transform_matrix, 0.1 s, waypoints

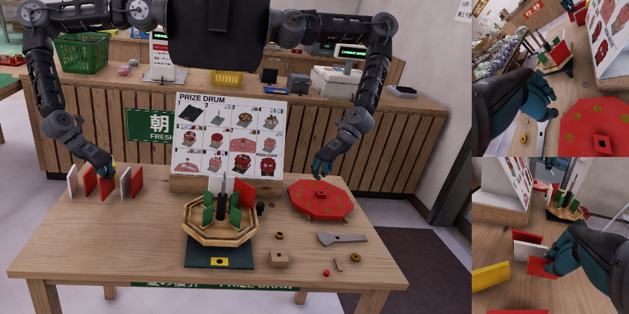R 256 -343 905, -26 10 -96, 37 93 0, 3, tips 13 35 125, 23 51 126, 6 55 125, -10 41 60. L 281 387 972, 0 0 -100, -48 88 0, 16, tips 15 -31 124, 24 -62 125, 6 -62 125, -10 -40 66. Base. Camera 1209 -11 1516, -88 9 -47, 5 99 10
right matrix: -0.892 0.372 -0.255 0.256 0.357 0.928 0.104 -0.343 0.275 0.001 -0.961 0.905; gripper: 0.003; thumb: 0.013 0.035 0.125; index: 0.023 0.051 0.126; middle: 0.006 0.055 0.125; ring: -0.010 0.041 0.060
left matrix: -0.877 -0.480 0.000 0.281 -0.480 0.877 0.001 0.387 0.000 0.001 -1.000 0.972; gripper: 0.016; thumb: 0.015 -0.031 0.124; index: 0.024 -0.062 0.125; middle: 0.006 -0.062 0.125; ring: -0.010 -0.040 0.066
base: 0.000 0.000 0.000

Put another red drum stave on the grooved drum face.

right matrix: -0.830 0.502 -0.244 0.389 0.485 0.865 0.130 -0.279 0.277 -0.010 -0.961 0.925; gripper: 0.000; thumb: 0.017 0.053 0.119; index: 0.023 0.047 0.123; middle: 0.006 0.049 0.122; ring: -0.010 0.042 0.056
left matrix: -0.879 -0.477 0.001 0.282 -0.477 0.879 0.004 0.387 -0.002 0.003 -1.000 0.972; index: 0.024 -0.063 0.126
